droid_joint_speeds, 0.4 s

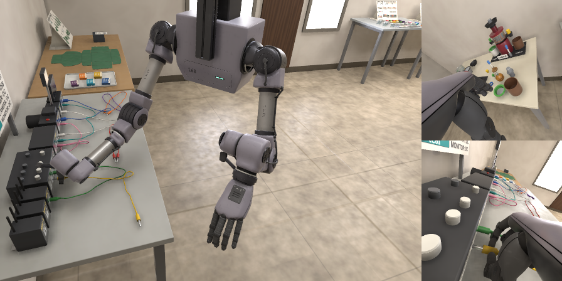R joints 31 3 45 -33 -98 149, 497 -430 30, 16 -25 -95, -80 -60 2, 1, tips 16 34 108, 22 56 109, 5 45 62, -12 43 56, -28 41 51. L joints 19 13 118 13 -99 6, 521 322 262, 0 0 -100, -100 0 0, 96, tips 15 12 123, 26 -106 124, 5 -106 125, -16 -106 122, -40 -102 103. Torso joints 587. Base. Camera 1006 509 897, -73 -37 -57, -49 87 6

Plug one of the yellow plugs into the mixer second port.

[0.04, 0.01, -0.06, 0.01, 0.03, 0.00, 1.00, -0.002, -0.002, 0.001, 0.000, 0.001, 0.000, 0.000, 0.000, 0.000, 0.000, 0.003, -0.003, 0.000, 0.000, 0.000, 0.00, -0.01, 0.00, -0.01, 0.00, 0.00, 0.00, 0.000, 0.000, 0.000, 0.000, 0.000, 0.000, 0.000, 0.000, 0.000, 0.000, 0.000, 0.000, 0.000, 0.000, 0.000, 0.000, 0.000, 0.000, 0.000]
